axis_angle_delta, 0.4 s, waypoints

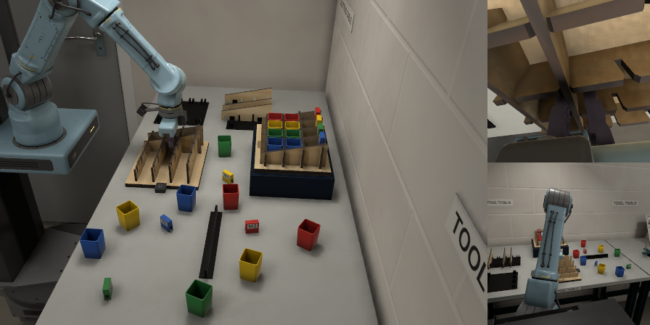R 530 -116 52, 0 0 -100, -1 -100 0, 15. Base. Camera 777 -1248 731, -2 83 -55, 100 4 2

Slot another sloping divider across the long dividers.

position: 1.0 1.3 6.4; rotation: 0.03 0.90 -0.44 0.1
base: 0.0 0.0 0.0
